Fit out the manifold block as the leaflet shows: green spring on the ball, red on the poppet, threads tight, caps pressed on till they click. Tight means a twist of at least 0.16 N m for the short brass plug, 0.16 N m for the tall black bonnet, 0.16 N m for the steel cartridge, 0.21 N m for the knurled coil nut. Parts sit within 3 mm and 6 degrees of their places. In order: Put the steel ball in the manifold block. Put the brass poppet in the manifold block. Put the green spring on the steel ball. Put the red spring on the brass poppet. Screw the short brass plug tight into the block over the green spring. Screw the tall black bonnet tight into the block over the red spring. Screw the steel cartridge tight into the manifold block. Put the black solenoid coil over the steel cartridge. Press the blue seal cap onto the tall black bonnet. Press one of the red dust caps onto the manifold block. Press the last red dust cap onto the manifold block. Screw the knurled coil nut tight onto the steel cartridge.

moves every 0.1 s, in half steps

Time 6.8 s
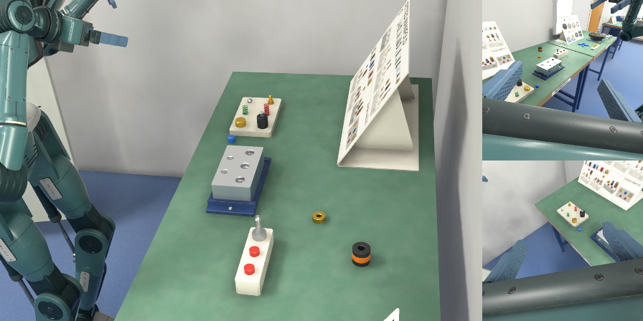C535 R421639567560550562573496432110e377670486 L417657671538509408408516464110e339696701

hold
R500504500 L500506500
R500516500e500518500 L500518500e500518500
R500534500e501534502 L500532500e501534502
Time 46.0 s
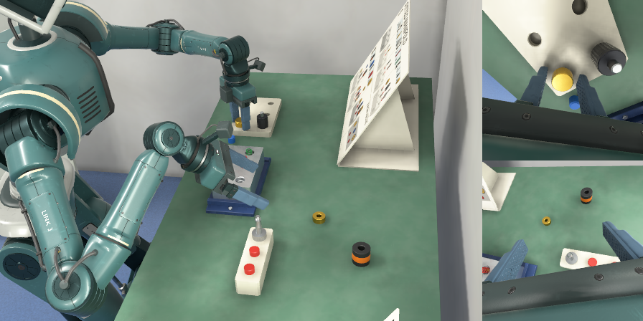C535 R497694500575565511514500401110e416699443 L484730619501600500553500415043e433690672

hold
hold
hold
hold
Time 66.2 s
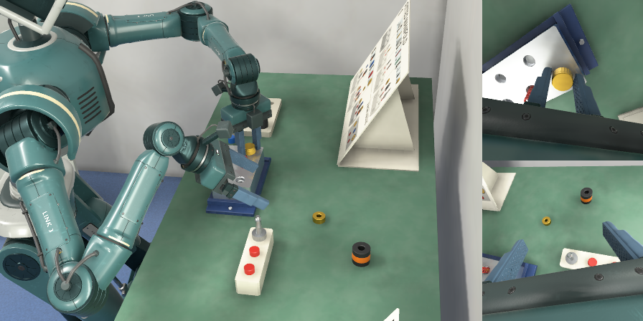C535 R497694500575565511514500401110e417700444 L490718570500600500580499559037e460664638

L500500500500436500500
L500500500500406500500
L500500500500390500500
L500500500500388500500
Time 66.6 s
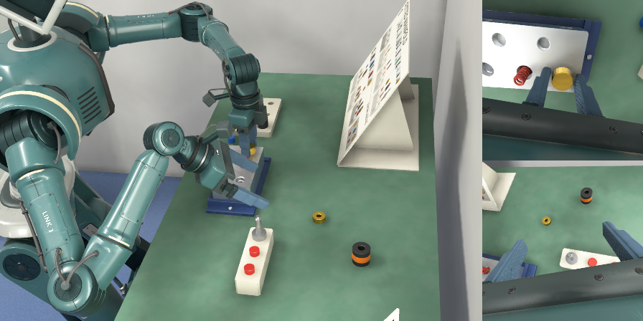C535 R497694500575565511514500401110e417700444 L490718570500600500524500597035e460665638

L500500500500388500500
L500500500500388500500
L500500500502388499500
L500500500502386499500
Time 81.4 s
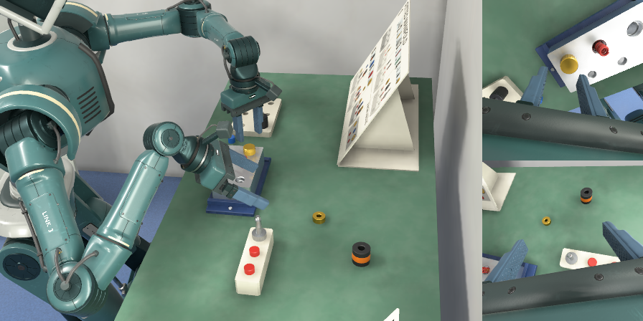C535 R497694500575565511515500401110e417699444 L491709573500600500422500437043e459662641

L509500537500464500500
L507504535500464500500
L506506536500462500500
L506506536501464502500
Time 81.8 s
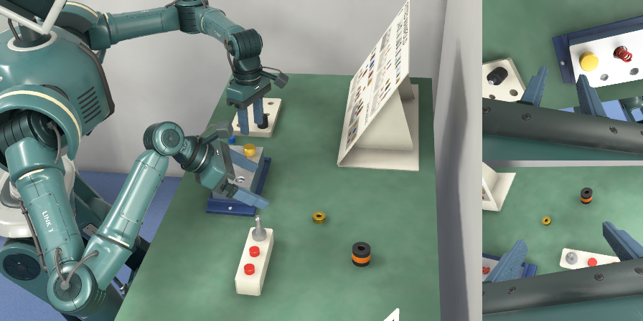C535 R497694500575565511515500401110e417699444 L492709581501600499442500418043e457663647

L507506538501464502500
L507506538500464500500
L506506536500464500500
L506504536500464500500
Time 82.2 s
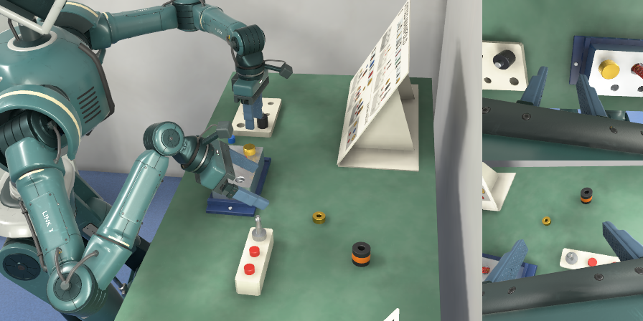C535 R497694500575565511515500401110e417699444 L494710589500600499466499406043e454664653

L506504536500464500500
L506506536500464500500
L507506538502464499500
L507504538502464499500
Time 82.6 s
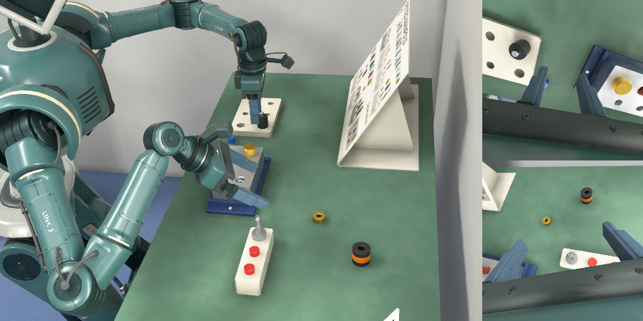C535 R497694500575565511515500401110e417699444 L495711597501600499493499400043e451664658

L506504536500464500500
L507504535500464500500
L509506537501462502500e486492521
L506506536501464502500e488494517
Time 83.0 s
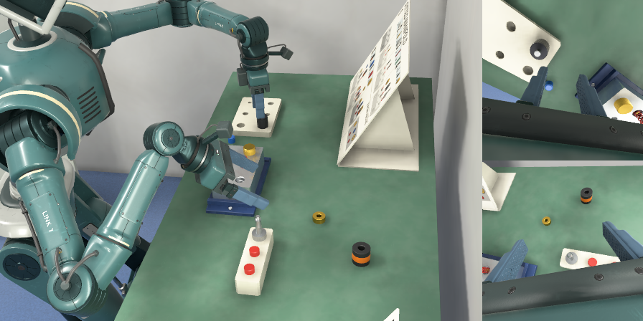C535 R497694500575565511515500401110e417699444 L497713605501600500521499402043e449664663

L506504536500464500500
L506504536500464500500
L506508536500466500500
L506516526500472500500
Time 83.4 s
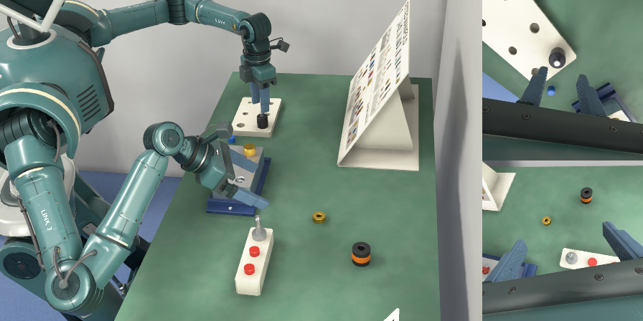C535 R497694500575565511514500401110e416699444 L498714613500600499546499411043e446665667

L504522518500482500500
L502516509500492500500
L501506504
hold
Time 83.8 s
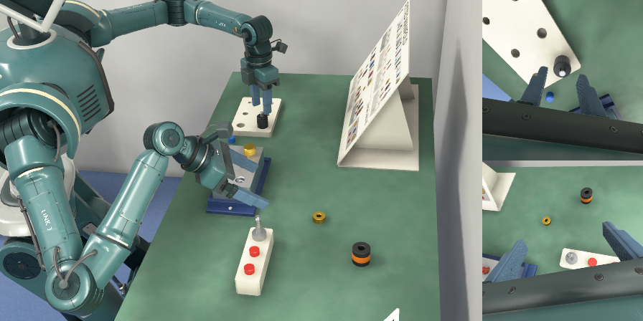C535 R497694500575565511514500401110e416699444 L499717616501600499553499415043e445666668

hold
L499514498
L499530498
L499538498
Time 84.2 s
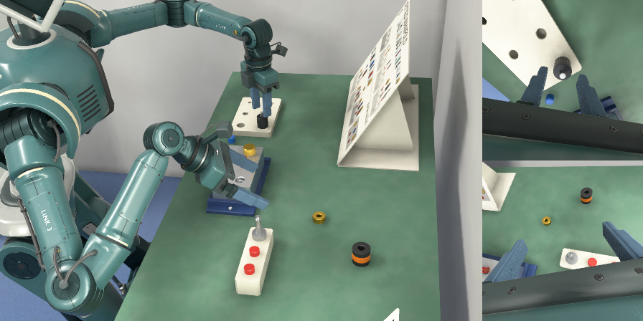C535 R497694500575565511514500401110e416699444 L498720615500600499553499415043e444667668

L500536500
L500534500
L500530500
L500518500
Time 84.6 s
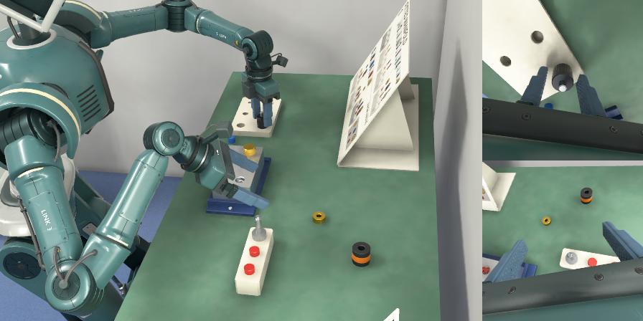C535 R497694500575565511514500401110e416699444 L499727616500600499553499415043e444671668

L500506500
hold
L500500500500500500474
hold
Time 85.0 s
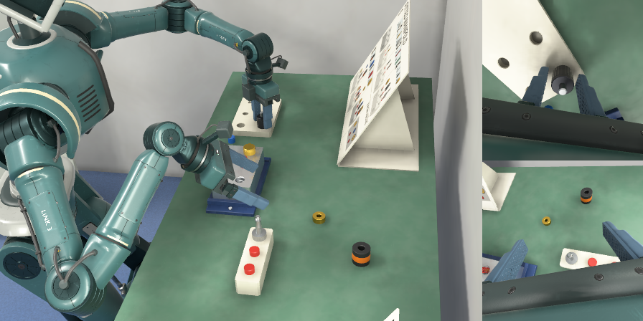C535 R497694500575565511514500401110e416699444 L499728616501600499553499415036e444671668

hold
hold
hold
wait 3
L499472496500498500500
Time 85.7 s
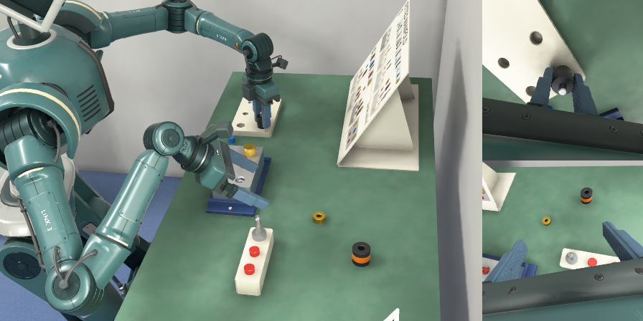C535 R497694500575565511514500401110e416699444 L499728616501600499553499415028e444671668

L498444488500494500500
L494434464502484499500
L489444437500474500500
L485456420500468500500
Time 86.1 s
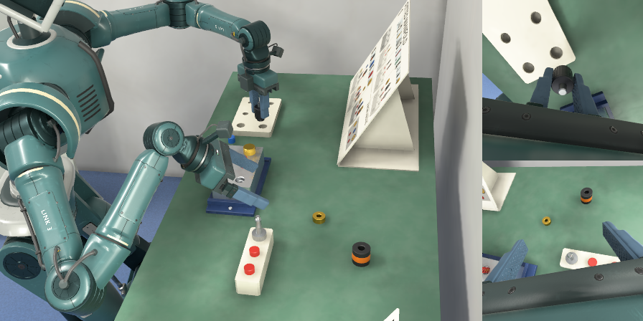C535 R497694500575565511514500401110e416699444 L497716608501600500562499422028e447667664

L484464413500464500500
L484470408500462500500
L484470408500462500500e534482440
L484470408498462501500e532480437
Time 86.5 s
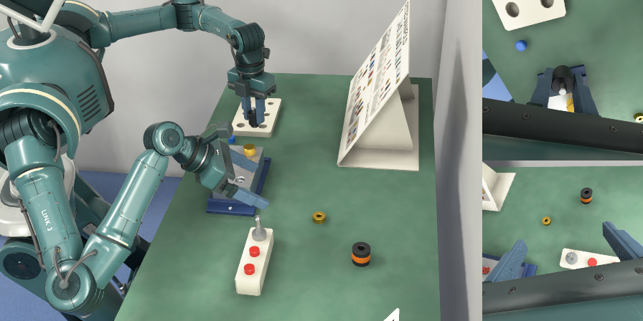C535 R497694500576565511514500401110e416699444 L494709589501600500581499442028e455664652

L484470408498462501500
L484470408500462500500
L484470408500462500500
L483478411500464500500
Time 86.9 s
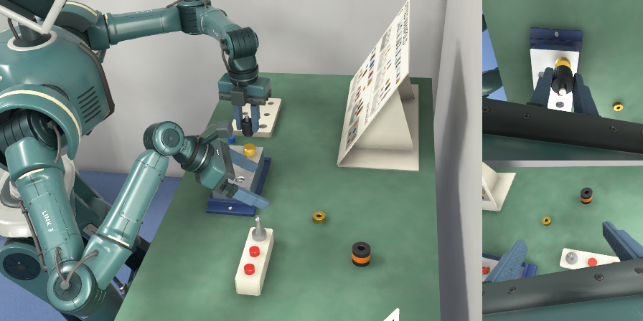C535 R497694500575565511514500401110e417699444 L490704571501600500593499464028e460660637

L485492417500466500500
L489516445499478498500
L496534475499490498500
L499528496
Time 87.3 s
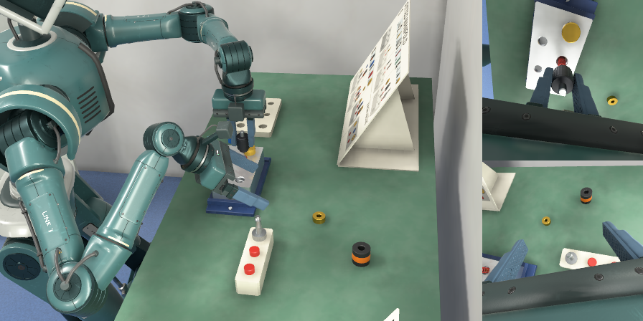C535 R497694500575565511514500401110e417699444 L488704557501600500599499483028e462661626

hold
hold
L500500500
hold
L500504500
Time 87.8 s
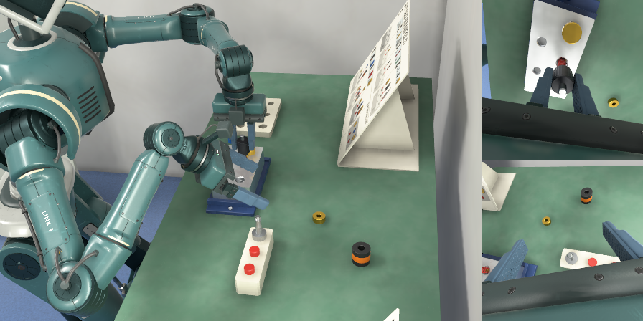C535 R497694500575565511514500401110e416699444 L488707556501600499599499484028e462661627

L498506501500498500500
L498510501
L500512500
L500516500
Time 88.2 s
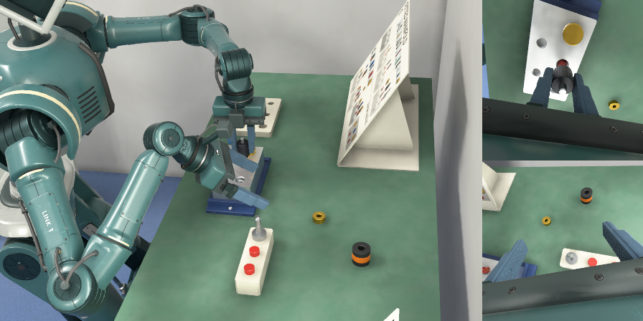C535 R497694500575565511514500401110e416699444 L487709557501600500599499485028e462663627

L499518498
L500520500
L500518500
L500514500
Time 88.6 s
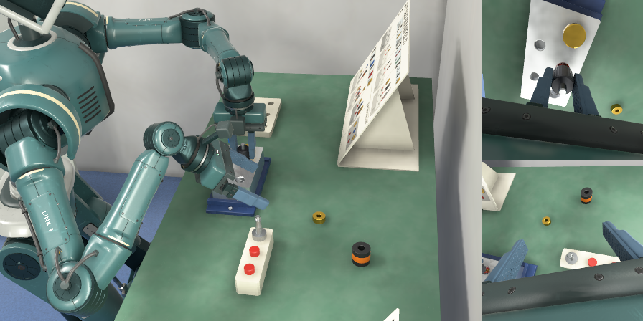C535 R497694500575565511514500401110e416699444 L487713556501600500599499485028e462665627

L500510500
L500508500
L500510500
hold
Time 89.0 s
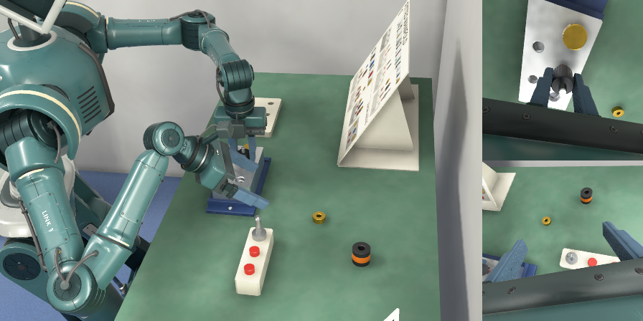C535 R497694500575565511514500401110e416699444 L488716556501600500599499485029e462666627

L500502500
hold
hold
L500502500500518500500
L500502500500538500500
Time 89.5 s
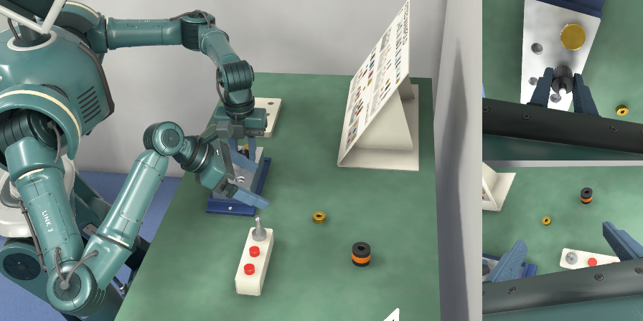C535 R497694500575565511514500401110e416699444 L487716556501600500597499476028e462666627

L500502500500566500500
L500502500500592500500
L500502500500604500500
L500502500500606500500
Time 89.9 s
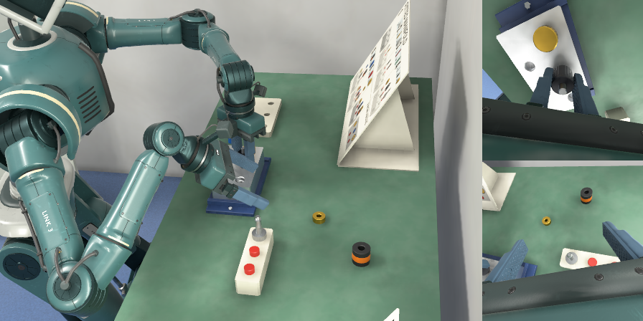C535 R497694500575565511514500401110e416699444 L488716556501600499561499421028e462665627

L500502500500606500500
L500502500499604498500
L500502500499604498500
L500502500499606498500
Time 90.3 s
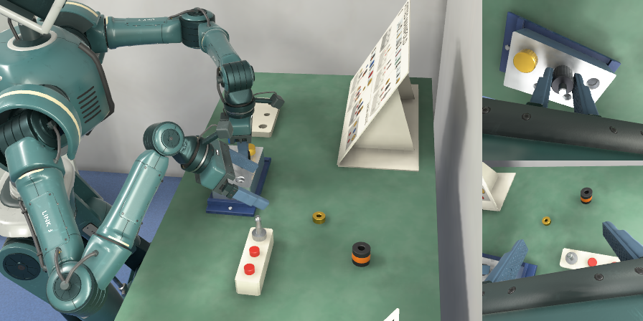C535 R497694500575565511514500401110e416699444 L488716556501600499488500401028e462664627

L500502500499606498500
L500502500499606498500
L500502500500606500500
L500502500500606500500
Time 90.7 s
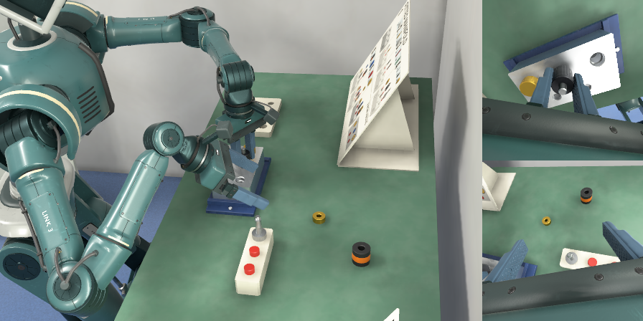C535 R497694500575565511514500401110e416699444 L488716556501600499421500438028e462664627

L500502500499606498500
L500502500499606498500
L500502500499606498500
L500502500502604499500
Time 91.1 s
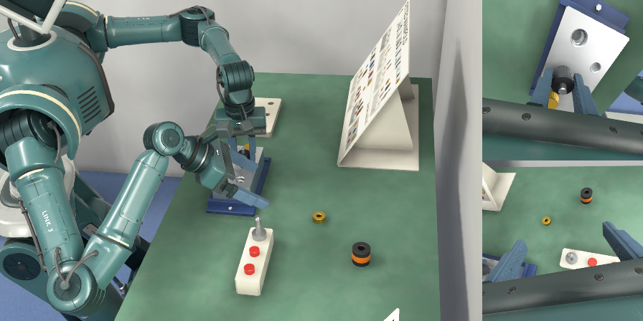C535 R497694500575565511514500401110e416699444 L487716556501600499401501512028e462663627

L501502502502604499500
L501502502499606498500
L501502502499606498500
L501500502500606497500
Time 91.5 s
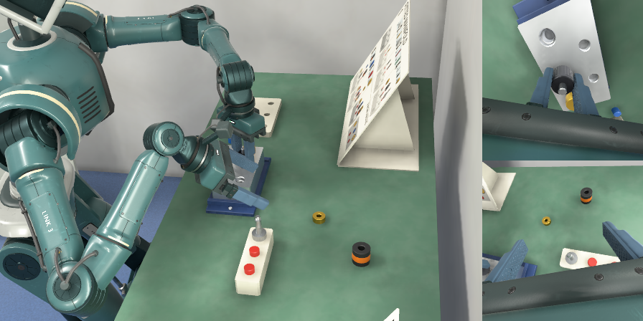C535 R497694500575565511514500401110e416699444 L487716556501600499438501579028e462663627

L500500500500606497500
L500500500499604498500
L500500500500604500500
L500500500500606500500
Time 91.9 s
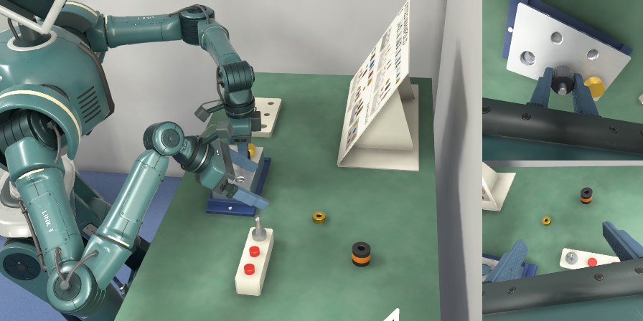C535 R497694500575565511514500401110e416699444 L487716556501600499512501599028e462662627

L500500500499606498500
L500500500499606498500
L500500500499606498500
L500500500500598500500
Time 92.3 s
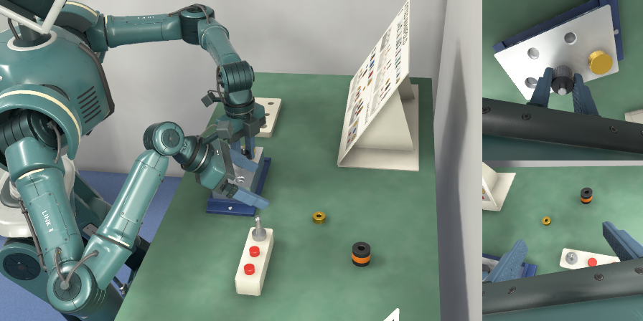C535 R497694500575565511514500401110e416699444 L487716556501600499578500562028e462662627

L500500500500562500500
hold
L500500500500504500500
hold
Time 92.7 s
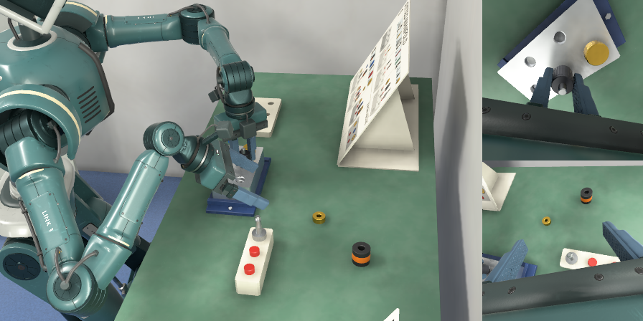C535 R497694500575565511514500401110e416699444 L487716556501600499588500547028e462662627

hold
L500500500500488500514
L500500500500470500507
L500500500500436500500
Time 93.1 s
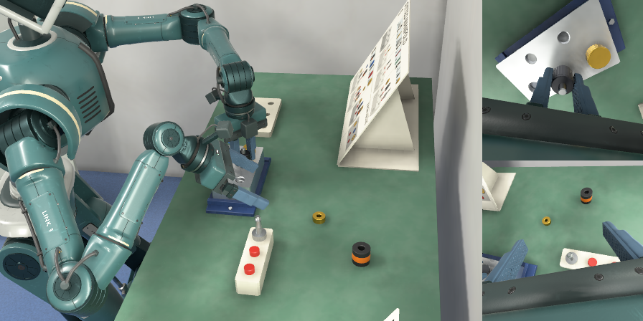C535 R497694500575565511514500401110e416699444 L487716556501600499580500560028e462662627

L500500500500404500500
L500500500500390500500
L500500500500388500500
L500500500500388500500
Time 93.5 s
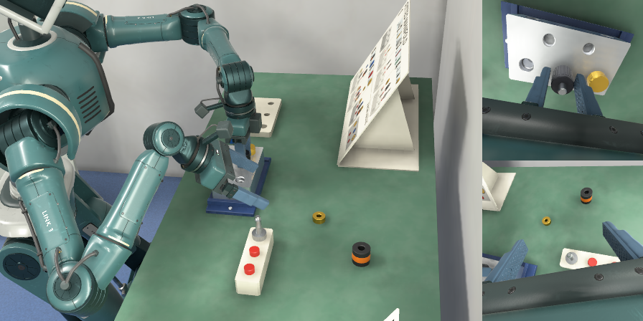C535 R497694500575565511514500401110e416699444 L487716556501600500512500599035e462662627

L500500500498388501500
L500500500498388501500
L500500500500388500500
L500500500500388500500
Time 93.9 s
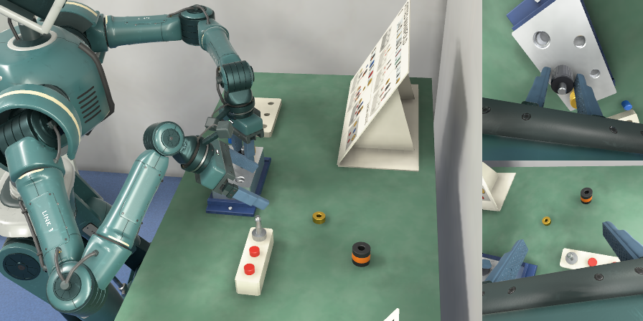C535 R497694500575565511514500401110e416699444 L487716556501600499434501575035e462662627

L500500500500388500500
L500500500500388500500
L500500500500386500500
L500500500498388501500
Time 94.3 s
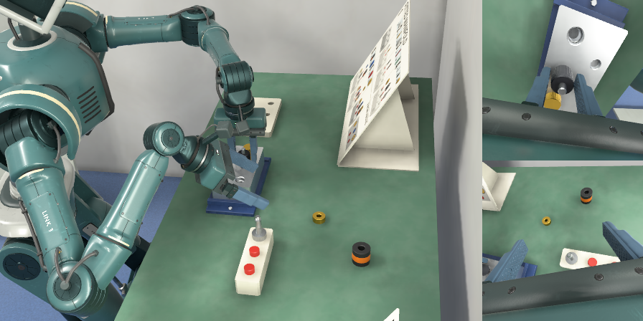C535 R497694500575565511514500401110e416699444 L487716556501600499400501501035e462663627

L500500500498388501500
L500500500500388500500
L500500500500388500500
L499500498500388500500
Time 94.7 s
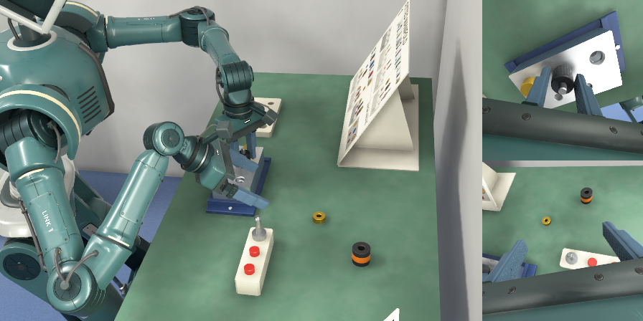C535 R497694500575565511514500401110e416699444 L487716556501600499432500427035e462663627

L500500500501388502500
L500500500498388501500
L500500500498386501500
L500500500500388500500
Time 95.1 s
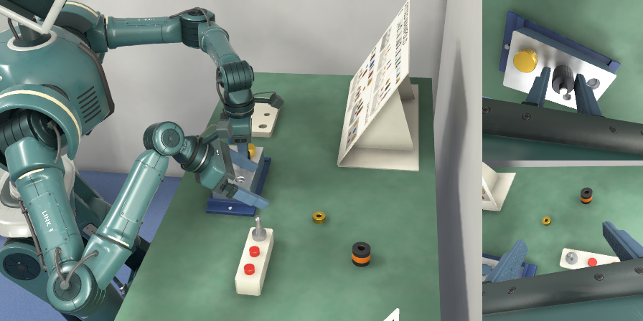C535 R497694500575565511515500401110e416699444 L487716556501600499509499400035e462664627

L500500500501388502500
L500500500500386500500
L500500500500388500500
L500500500500388500500
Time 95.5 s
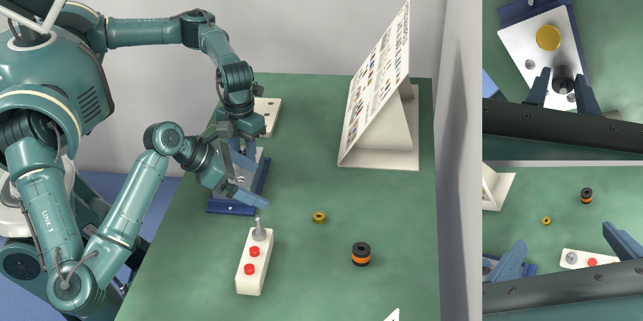C535 R497694500575565511514500401110e416699444 L487716556501600499580499440035e462665627

L500500500500392500500
L500500500498410501500
L500500500498436501481
L500500500500468500500
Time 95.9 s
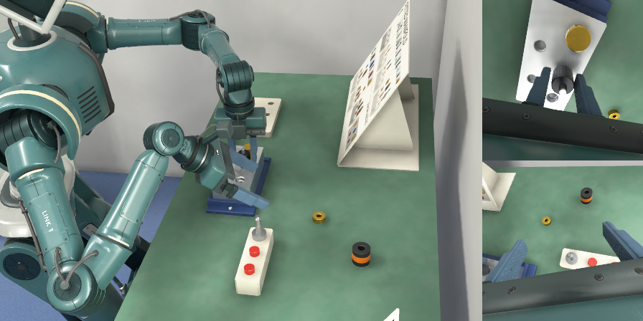C535 R497694500575565511514500401110e416699444 L487716556501600499600499494030e461666627

L500500500500500500500
L499500498500548500500
L499500498500588500500
L499500498500608500500
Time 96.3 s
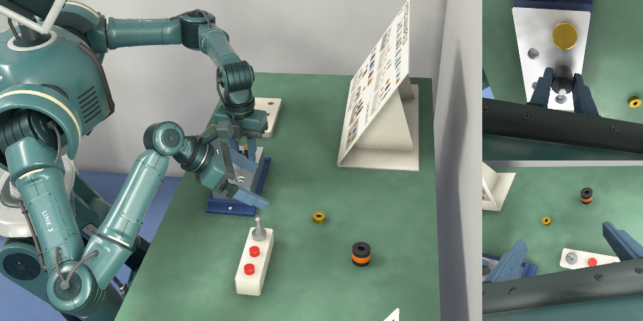C535 R497694500575565511515500401110e416699444 L488716556501600499588499453028e462666627

L499502498502610499500
L499502498502610499500
L499502498500610500500
L500502500500610500500
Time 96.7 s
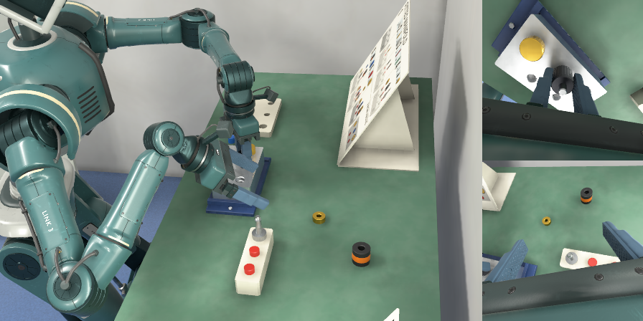C535 R497694500575565511514500401110e416699444 L488716556501600500526499403028e462664627

L500502500500610500500
L500502500500610500500
L498502501499610498500
L498502501499610498500
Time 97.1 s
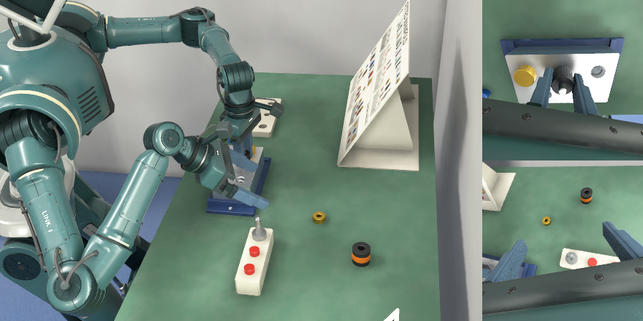C535 R497694500575565511514500401110e416699444 L488716556501600499448500415028e462664627

L498502501500612500500
L498502501500610500500
L498502501500610500500
L498502501500610500500
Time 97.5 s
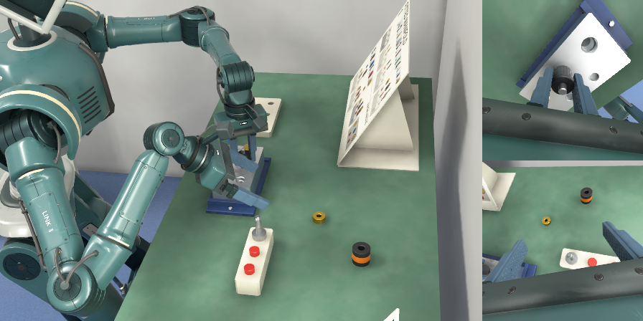C535 R497694500575565511514500401110e416699444 L487716556501600499402501480028e462663627

L500502500500610500500
L500502500500610497500
L500502500499610498500
L500502500500610500500
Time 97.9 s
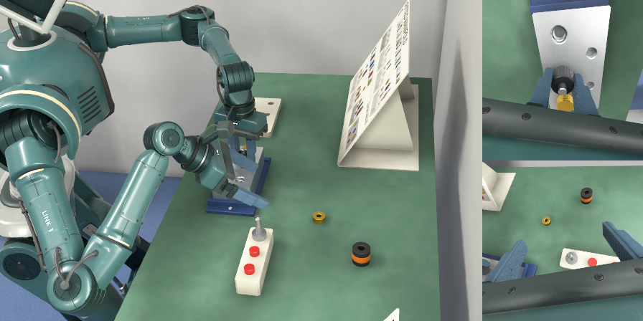C535 R497694500575565511514500401110e416699444 L487716556501600499419501558028e462663627

L500502500500610500500
L500502500499610498500
L500502500499610498500
L500502500499610498500
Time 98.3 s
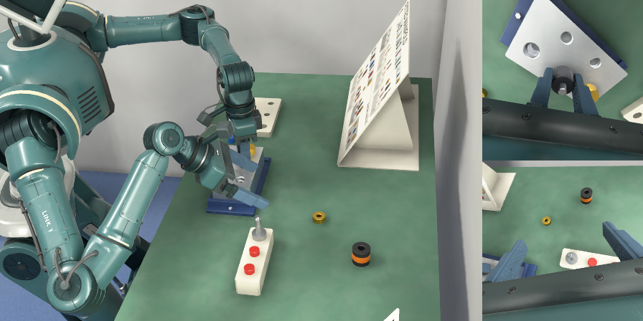C535 R497694500575565511514500401110e416699444 L487716556500600499476501597028e462662627

L500502500499610498500
L500502500499610498500
L500502500499610498500
L500502500499612498500
